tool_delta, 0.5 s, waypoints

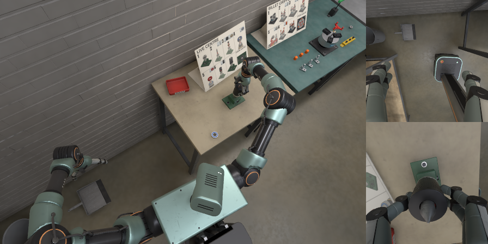R 382 1110 733, 0 100 0, 40 0 -91, 46, tips 0 -31 145, 12 31 146, -12 31 146. L -395 1018 216, 0 100 0, 89 0 45, 126, tips 0 75 145, 12 -74 147, -12 -74 147. Base. Camera 1248, 3 91 41, 100 -4 0

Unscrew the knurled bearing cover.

R499502499499500372486t500536485i500473492m500473492 L499500500500500500500 B500500500
